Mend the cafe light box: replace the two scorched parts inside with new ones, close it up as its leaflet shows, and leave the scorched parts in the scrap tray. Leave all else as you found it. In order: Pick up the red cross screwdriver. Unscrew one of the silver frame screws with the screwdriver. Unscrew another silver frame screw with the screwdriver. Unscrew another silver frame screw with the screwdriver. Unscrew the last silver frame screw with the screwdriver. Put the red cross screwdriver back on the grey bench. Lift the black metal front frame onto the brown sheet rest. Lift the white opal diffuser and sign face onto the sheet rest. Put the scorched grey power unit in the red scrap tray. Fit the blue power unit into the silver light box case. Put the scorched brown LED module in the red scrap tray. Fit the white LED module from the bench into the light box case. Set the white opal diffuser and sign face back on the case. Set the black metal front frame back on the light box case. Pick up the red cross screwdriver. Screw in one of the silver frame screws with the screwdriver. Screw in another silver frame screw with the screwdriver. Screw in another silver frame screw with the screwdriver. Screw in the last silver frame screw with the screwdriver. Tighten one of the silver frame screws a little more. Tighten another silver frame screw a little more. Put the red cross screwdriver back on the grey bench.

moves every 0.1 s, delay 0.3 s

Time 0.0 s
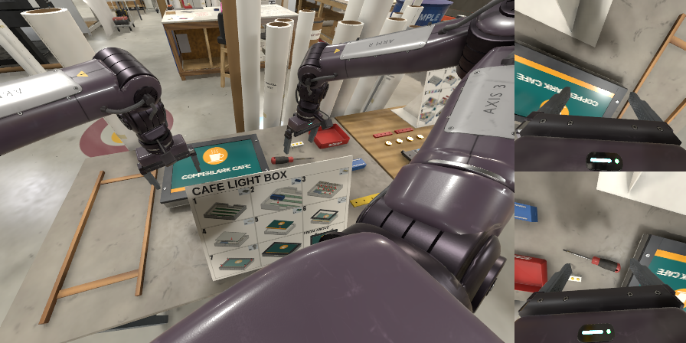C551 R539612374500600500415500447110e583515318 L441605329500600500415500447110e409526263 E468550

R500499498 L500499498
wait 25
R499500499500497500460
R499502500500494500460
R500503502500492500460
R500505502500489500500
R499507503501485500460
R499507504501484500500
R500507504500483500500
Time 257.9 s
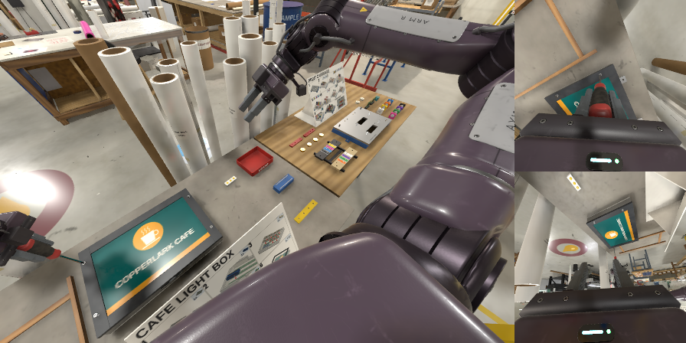C551 R490570361433570477532500405046e591523316 L355627283500600500454500589029e377540215 E468550

L500501499501448500500e500500502
L500501499501448500500
L500501499501448500500e500502502
L500501499501449500500e501499502
L501501499501449500500
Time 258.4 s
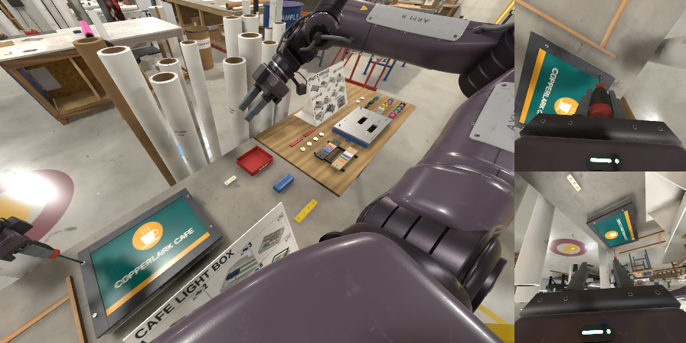C551 R490570361433570477532500405046e591522316 L355627283500600500401500511029e376540215 E468550

L501501499501449500500e500500502
L500501499501453500500e500497503
L500501499501458500500
L500501498501465500500
L500501498501472500500
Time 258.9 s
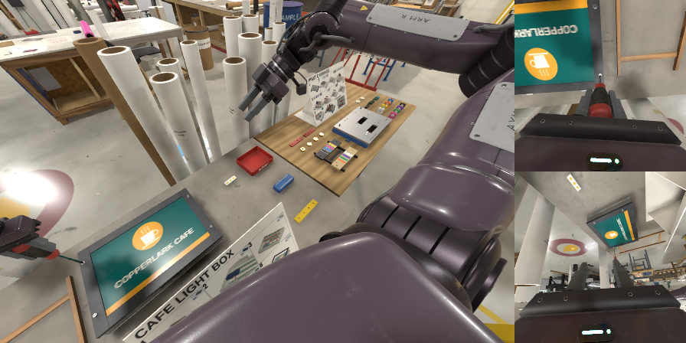C551 R490570361433570477532500405046e591522316 L355627283500600500426500433029e377539214 E468550

L500501498501480500500
L501501499500487500500
L501501499500494500500
hold
hold
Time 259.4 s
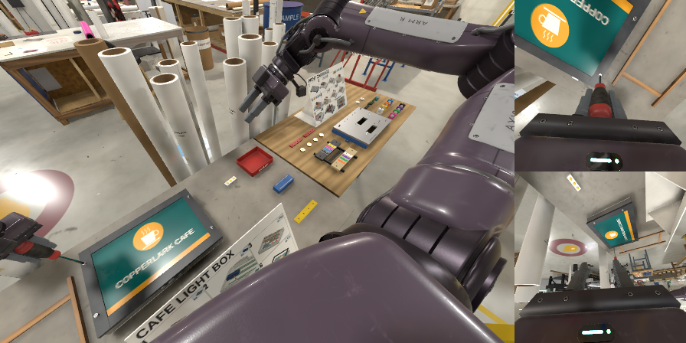C551 R490570361433570477532500405046e591523316 L355627283500600500466500406029e376541214 E468550

L500498499
L500496499
L500493499
L501492499
L502495498500505500500
L501498498500510500500e502496505
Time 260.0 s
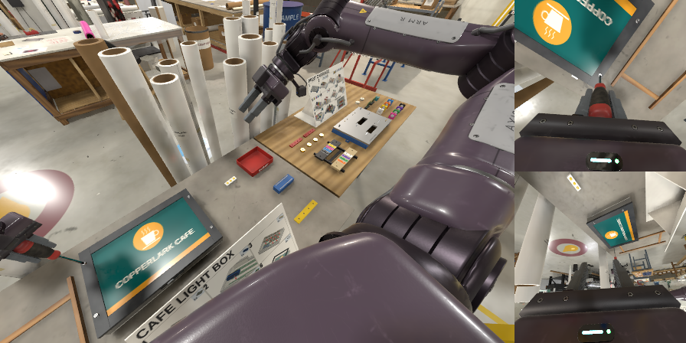C551 R490570360433571477532500405046e592523316 L355626283500600500467500406029e376541213 E468550

L500499499500517500500
L501498500500523500500
L501498500500531500500
L500499499500539500500
L500500499501545501500e502493505
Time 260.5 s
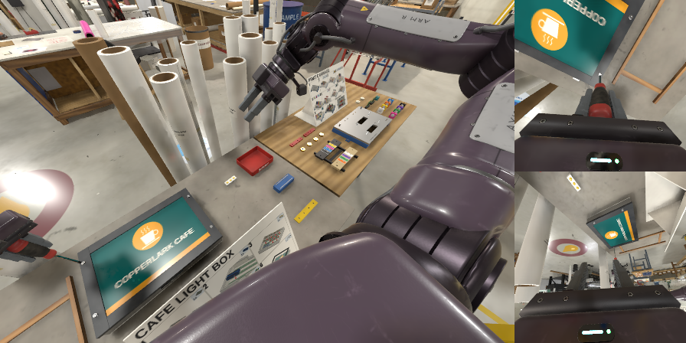C551 R490569360433571477532500405046e592522316 L355624283500600500449500414029e377538213 E468550

L501500499501549501500
L501499499500551500500
L501499499500551500500
L501499500500551501500e503492507
L501499499500551501500
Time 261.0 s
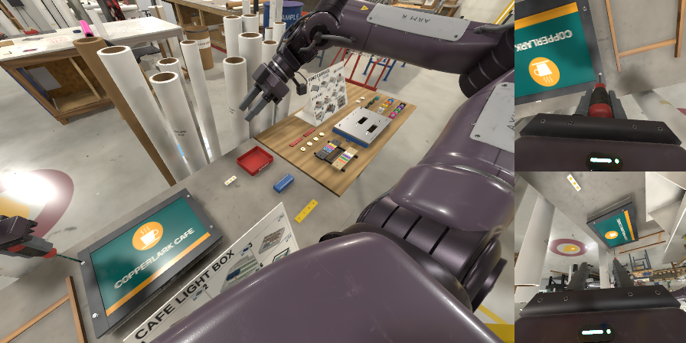C551 R490569360433571477532500405046e592522316 L355624283500600501402500478029e377535214 E468550

L501498499500551500500
L501499499500551500500e503492507
L501499499500551500500e501496506
L501499499500552501500
L500500498501552501500e500501503
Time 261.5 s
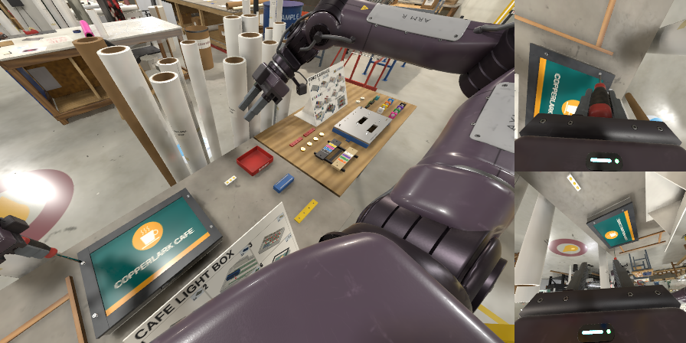C551 R490569360433571477532500405046e592522316 L355624283500600501427500568029e379531215 E468550

L501499499501551500500
L501499498500551500500e501500504
L501499499500551500500e500502504
L501499499500552500500
L501499498500552500500e500501503
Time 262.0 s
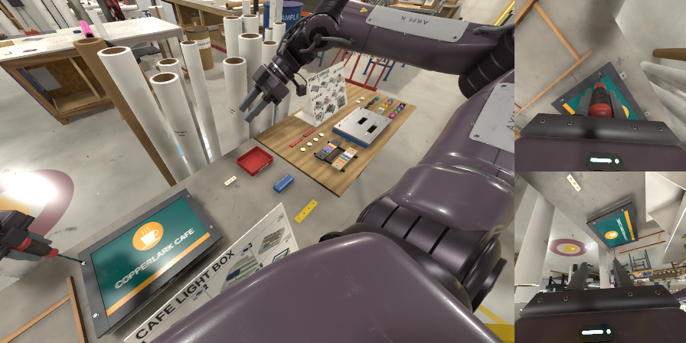C551 R490570360433570477532500405046e592523316 L355624283500600501516499599029e379531215 E468550

L502499498500551501500
L501499498500550500500e500501503
L501499498500547500500
L501499498500542500500
L501499499501535500500e501501503
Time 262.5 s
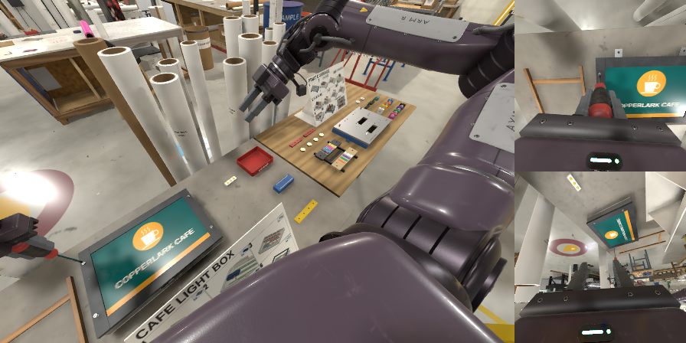C551 R490570360433570477532500405046e592523316 L356625283500600500595500532029e379532215 E468550

L501499499501528500500e499506502
L501499498500520500500
L501498498500512500500
L501499499500506500500
hold
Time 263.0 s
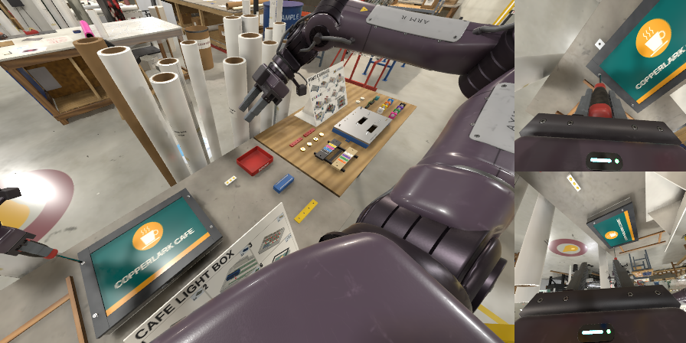C551 R490570360433570477532500405046e592522316 L356624283500600500597500475029e378532214 E468550

hold
hold
L500500499
L499501499
L500502498
L500503498
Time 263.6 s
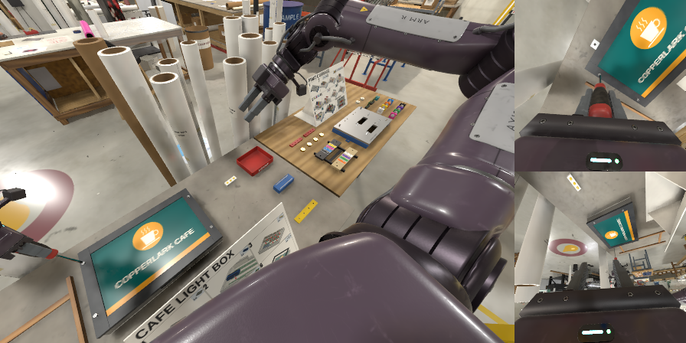C551 R490570360433571477532500405046e592522316 L356625283500600500594500467029e379532215 E468550

L500503498
L500503499
L501502499
L500502499
L500502499500496500500
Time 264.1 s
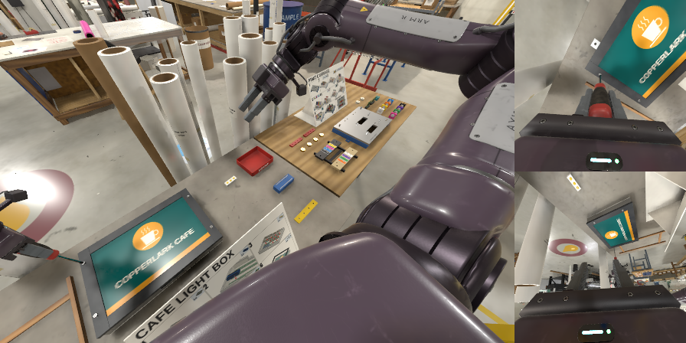C551 R490570360433571477532500405046e592522316 L355626283501600500595500467029e378532215 E468550

L500502499500491500500
L500502499500484500500
L500502498500476500500
L500502498501468500500
L501502498501461500500
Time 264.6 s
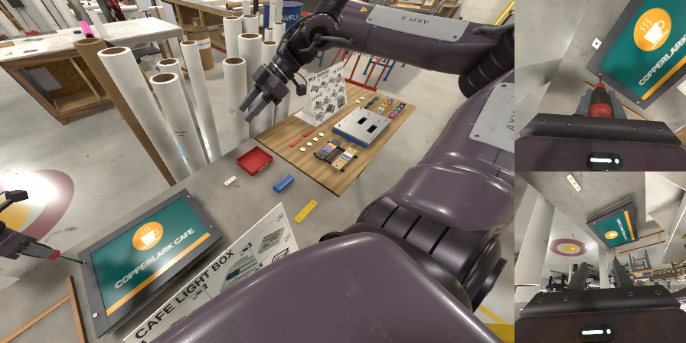C551 R490570361433570477532500405046e591522316 L355627283501600500597499477029e378533216 E468550

L501502499500454500500
L500502499500450500500
L500502499500448500500
L500502499501448500500e499506502
L499502499501448500500
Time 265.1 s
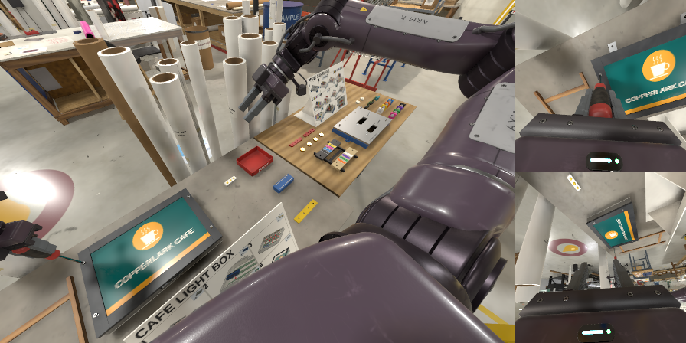C551 R490570361433570477532500405046e591522316 L355627283500600500584500554029e377537215 E468550

L499502499501448500500
L499502499500448500500e500501503
L499502499500448500500
L500502499500448500500e500502502
L500502498501448501500e501499501
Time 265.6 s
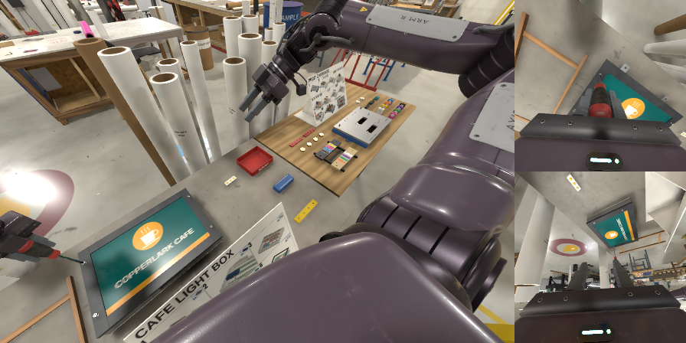C551 R490570361433570477532500405046e591522316 L355626283501600500512500599029e376539215 E468550

L500502498501448501500
L499502498500448500500e499503502
L499502499500448500500e500498503
L499501498500448500500
L500502498500448500500e500503501
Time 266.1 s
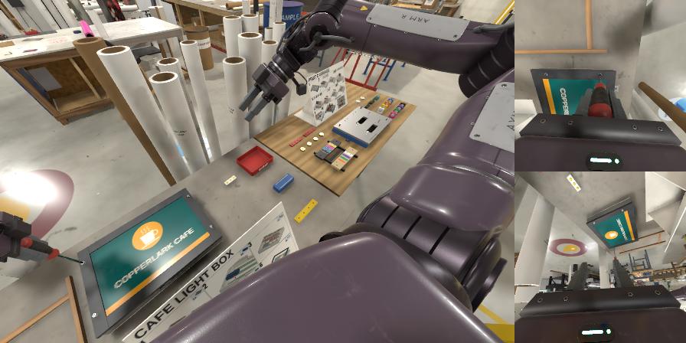C551 R490570361433570477532500405046e591522316 L355627283500600500418500557029e376540214 E468550

L500502498500448500500e501499502
L500501499500448501500
L500501499500449501500e500501502
L499501499501452500500e500498502
L499501498501457500500
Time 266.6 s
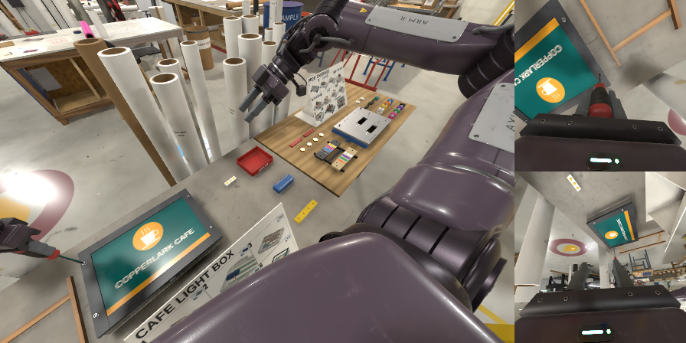C551 R490570361433570477532500405046e591522316 L355626283500600500407500463029e376539214 E468550

L500502499500465501500
L500502499500472501500
L500502498501480501500
L500502498501487500500
L500502498500493500500
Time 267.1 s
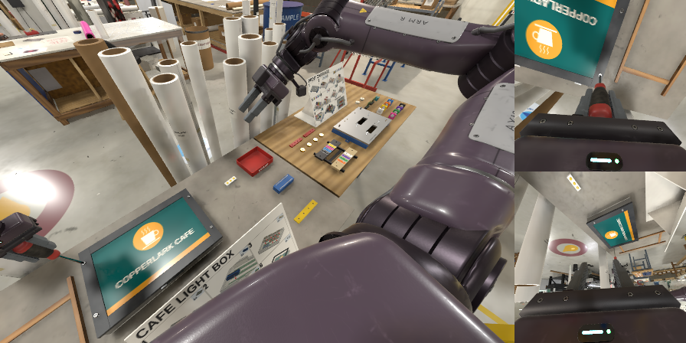C551 R490570361433570477532500405046e591523316 L355627283500600500456500410029e376541214 E468550

hold
hold
L500499498
L500497498
L500495498
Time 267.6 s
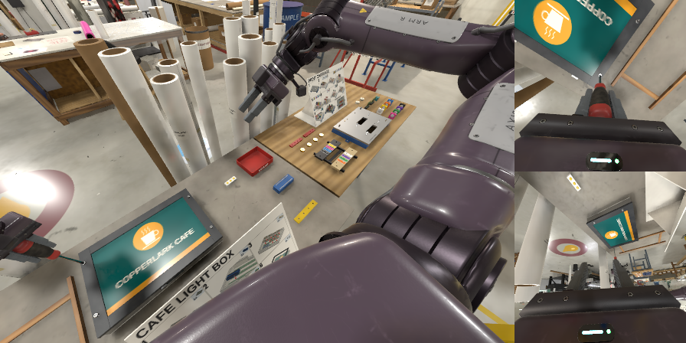C551 R490570361433570477532500405046e591523316 L355627283500600500468500405029e376541214 E468550

L500493498500501501500
L501495499500505501500
L501498499500510500500e502495505
L501499499500517500500
L500498500500523500500
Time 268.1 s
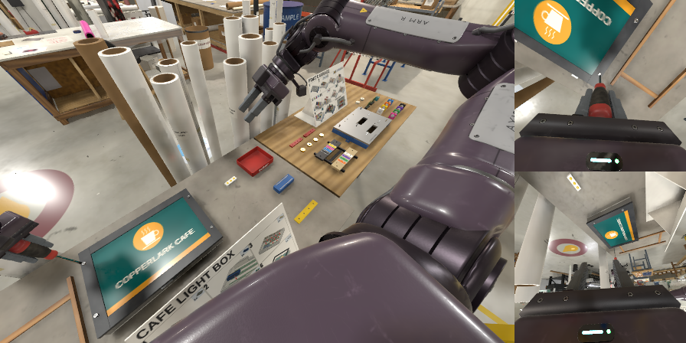C551 R490570360433571477532500405046e592523316 L355625282499600500464500407029e376541213 E468550

L500499500500531500500
L500500499500539500500
L501499499500545500500e502494505
L501499499500549500500
L501498499501551500500
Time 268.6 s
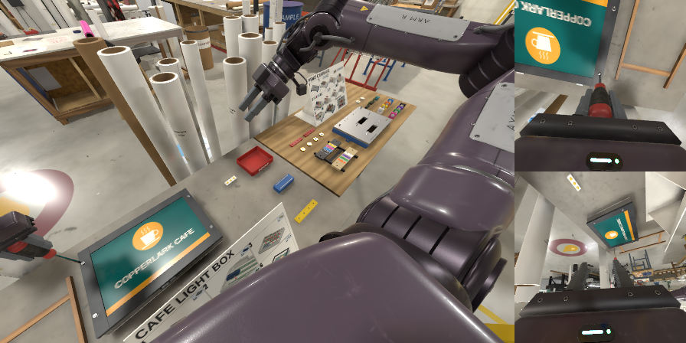C551 R490569360433571477532500405046e592522316 L355625282500600500423500436029e377538214 E468550

L501499499500551500500e502492505
L501499499500551501500
L501499500500551501500
L501500499500551500500e504492507
L501499500500552500500
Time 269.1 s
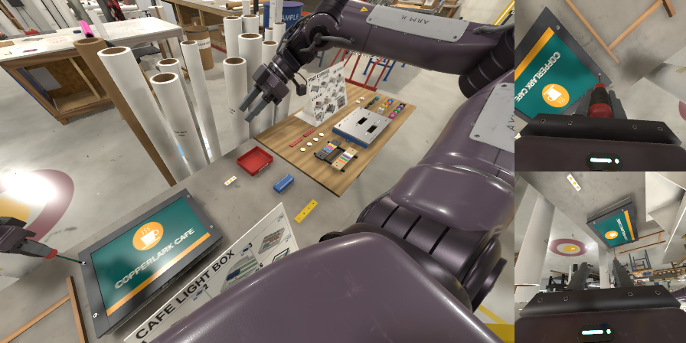C551 R490570360433570477532500405046e592523316 L355625283500600500407500535029e378535214 E468550

L501498499500552500500e501498505
L501498498500551500500
L501500498501551500500e500501503
L501500499501551500500
L501499499500551501500e500503504
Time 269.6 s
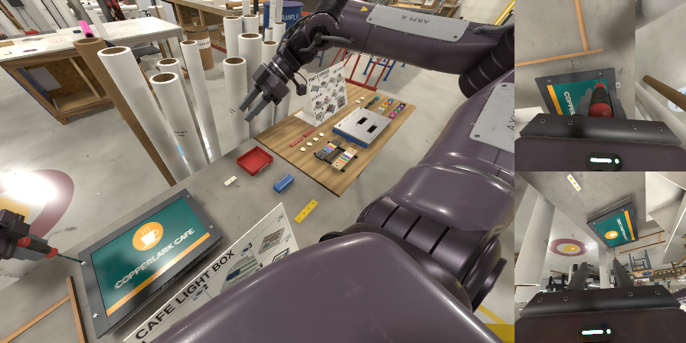C551 R490570360433570477532500405046e592523316 L355625283500600500468500595029e379532215 E468550

L501498499500552501500
L501499498500551500500
L501499499500551500500e500501503
L501499498500552500500
L501500497500551500500e500503502
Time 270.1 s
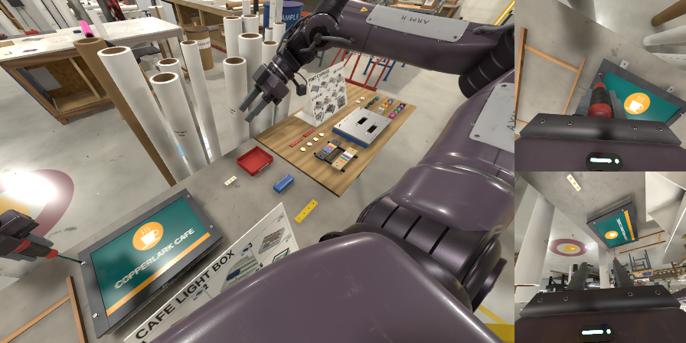C551 R490570360433571477532500405046e592522316 L355625283500600500561500579029e379531215 E468550

L501499499501547500500
L501499498500542500500
L501498499500535500500
L501499499500528500500e499504503
L500499499500520500500
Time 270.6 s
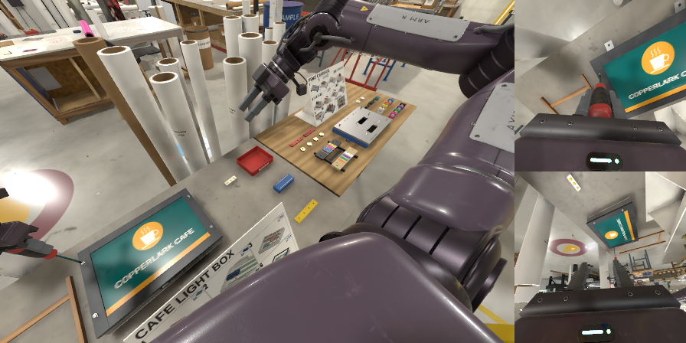C551 R490569360433571477532500405046e592522316 L355624283500600500600500500029e379531215 E468550

L500500498500512500500
L501499499500506500500
hold
hold
hold
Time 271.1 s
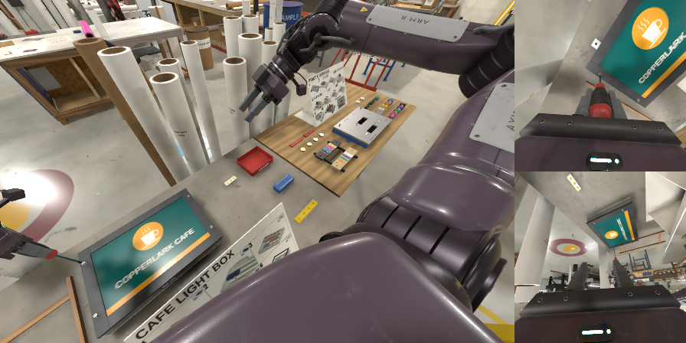C551 R490570360433571477532500405046e592522316 L355625283501600500594499467029e379532215 E468550

hold
L501501499
L501502499
L501502498
L501502498
L501502499
L501502499
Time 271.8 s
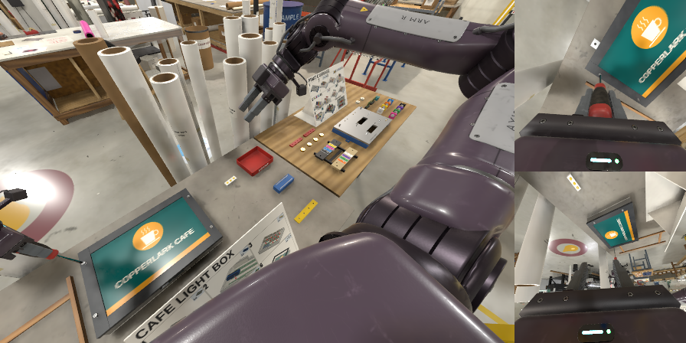C551 R490570360433570477532500405046e592522316 L355625283500600500594499467029e379532215 E468550

hold
L501501499501496500500
L501501499500490500500
L500501499500483499500
L500501499500476499500
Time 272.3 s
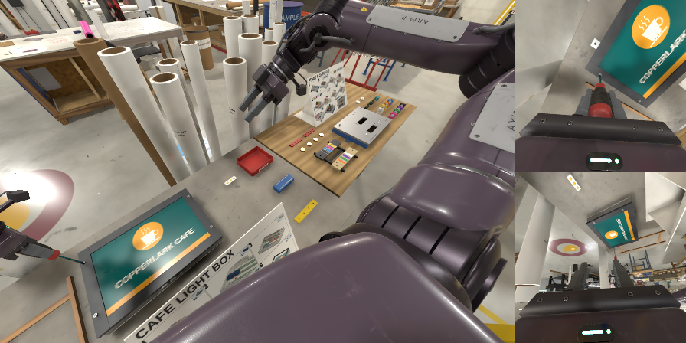C551 R490570360433570477532500405046e592522316 L355626283500600500595500468029e378533215 E468550

L501501499501468500500
L501501499501461500500
L500501499501455500500
L500501500501450499500
L500501500500448499500e499506503
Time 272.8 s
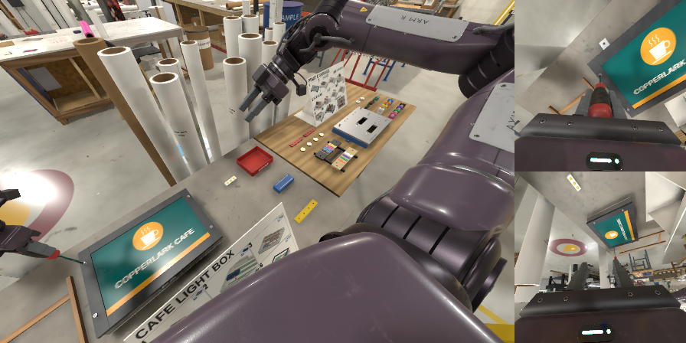C551 R490570360433570477532500405046e592522316 L355626283500600500599500512029e377535215 E468550

L500501500500448500500
L500501500501449500500
L500501499501448500500e499505501
L500501499501448500500e501499503
L500501499501448500500
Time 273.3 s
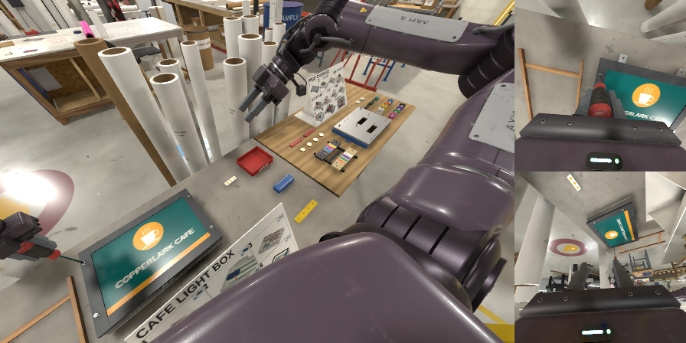C551 R490570361433570477532500405046e591523316 L355627283500600500540500592029e377539215 E468550

L500501500501448500500e500504502
L500501500501448500500e500499503
L500501499501448500500
L500501499501448500500e500500502
L500501499501448500500
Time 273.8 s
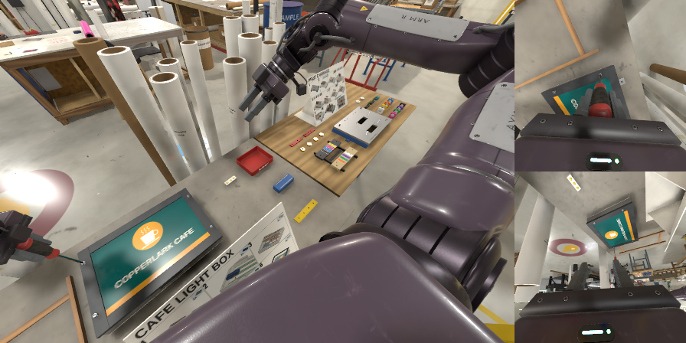C551 R490569361433570477532500405046e591522316 L355626283500600500446500584029e377539215 E468550

L500501499500448500500e500502501
L500501499501449500500e501499502
L500500498501449500500
L500501499500448500500e499503501
L500501499500449500500e500499503
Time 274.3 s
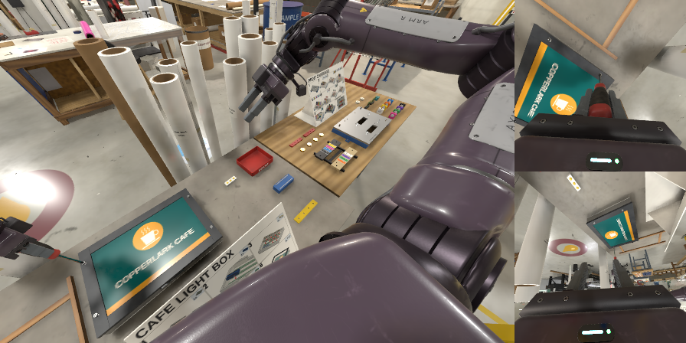C551 R490570361433570477532500405046e591523316 L355626283500600500401500511029e377539214 E468550

L500501499500453500500e501497503
L501501499501458500500
L501501499501465500500
L500501499500472500500
L500501499500481500500
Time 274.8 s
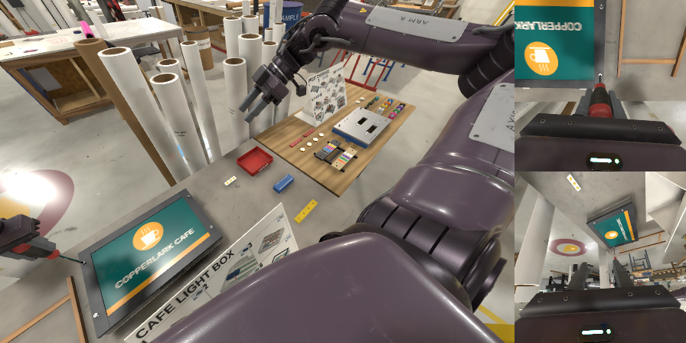C551 R490570361433570477532500405046e591523316 L355626283500600500438500422029e376539214 E468550

L501501499501488500500
L501501498501494500500
hold
L500501499500500500500
hold
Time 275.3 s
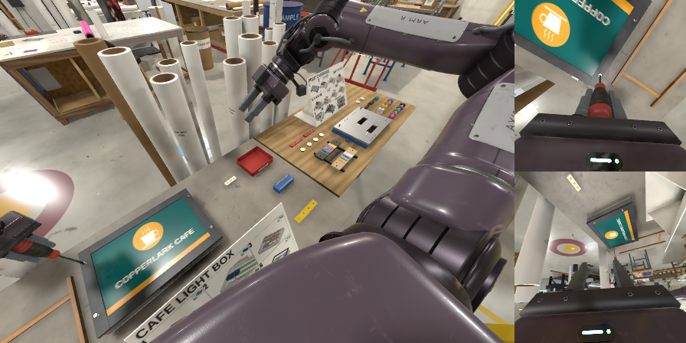C551 R490570361433570477532500405046e591523316 L355626283500600500467500406029e376541214 E468550

hold
L500499499
L500496499
L500493499e502493502
L500492499
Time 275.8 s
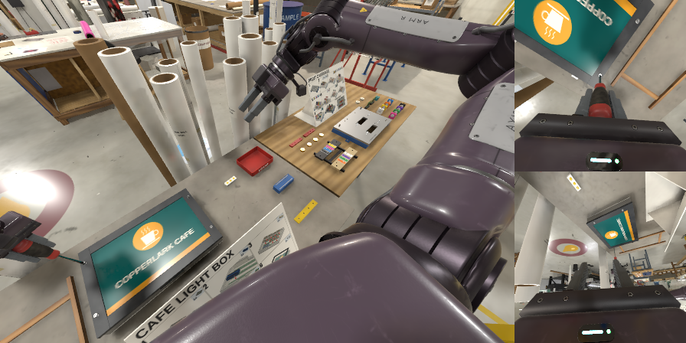C551 R490570360433570477532500405046e591523316 L355626283500600500467500405029e376541214 E468550

L502494498501505500500e502491504
L502497498500510500500
L501499498500516500500
L500500499500523500500
L500499499500532500500
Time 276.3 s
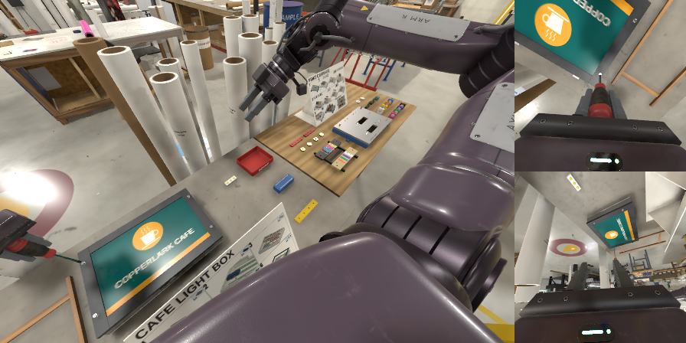C551 R490569360433570477532500405046e592522316 L355624283500600500460500408029e377537214 E468550

L500499499500539501500e502494505
L500499499501545501500
L501498499500549500500
L501499499500551500500
L501499500500551500500
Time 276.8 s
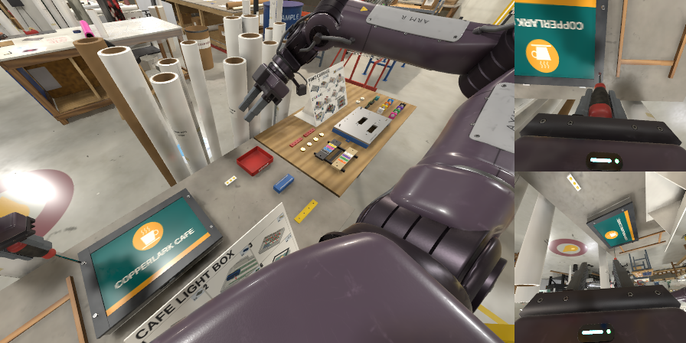C551 R490570360433571477532500405046e592522316 L355624283500600501413500451029e378535214 E468550

L501500499500551500500
L501499499500551501500e503492506
L501499499500551501500
L501498499501551500500
L501499499500551500500e500502503
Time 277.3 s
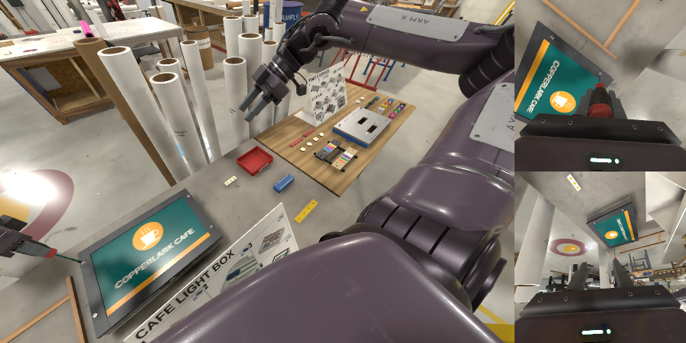C551 R490570360433571477532500405046e592523316 L355624283500600500415500553029e379532215 E468550

L501499499500552500500
L501499499500552500500e500502504
L501498499501551501500
L501499498500551501500e500501503
L501499498500551500500
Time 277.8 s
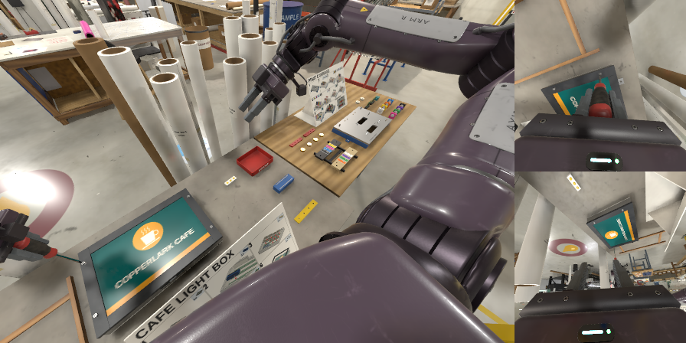C551 R490570360433570477532500405046e592523316 L355624283501600500488500599029e379531215 E468550

L501499499500551500500
L501499499500552500500e500502504
L501499499500552500500
L501500498500550500500e500503503
L501498499501547500500
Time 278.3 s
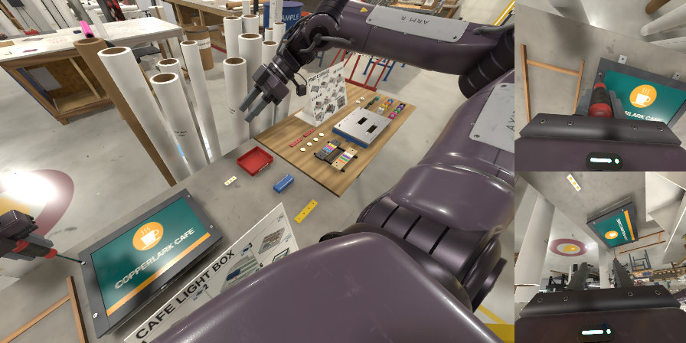C551 R490570360433570477532500405046e592523316 L355624283500600500575500566029e379531215 E468550

L501499498500542500500
L500498498500535500500e500501504
L501499498500528500500
L500500498500520500500
L500499499500513500500
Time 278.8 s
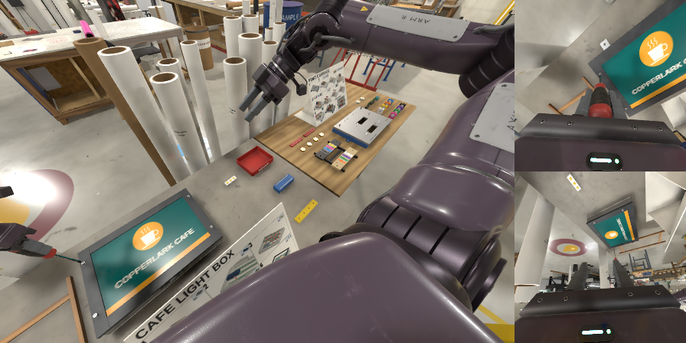C551 R490570360433570477532500405046e592523316 L355624283500600500599500483029e379531215 E468550

hold
L501499499
L501499499500500500500
hold
hold
